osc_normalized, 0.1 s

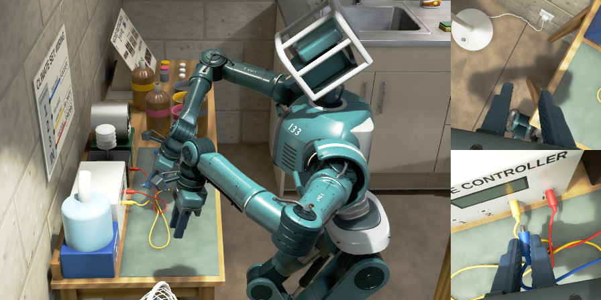R 520 -114 112, 50 -4 -87, -7 -100 0, 11. L 425 291 251, 25 7 -97, 26 -97 0, 30. Base. Camera 378 1468 1162, -5 -86 -51, -100 4 2

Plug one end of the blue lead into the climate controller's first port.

[0.008, 0.175, -0.030, 0.005, 0.001, 0.023, 0.99, 0.000, 0.000, 0.000, 0.000, 0.000, 0.000, 0.45, 0.000, 0.000, 0.000]
